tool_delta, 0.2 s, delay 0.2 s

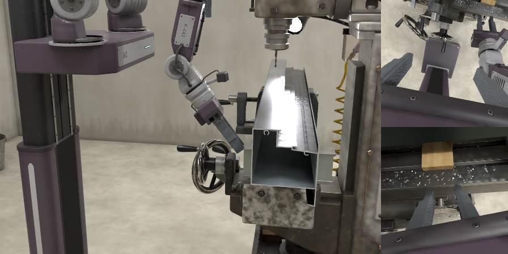R 124 381 1160, 60 79 -12, -8 -9 -99, 36. L 36 48 1331, 0 100 0, -20 0 -98, 110. Camera 1326, 0 27 96, 100 1 0

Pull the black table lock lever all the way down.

R471507499504487468501 L500500500500500500500
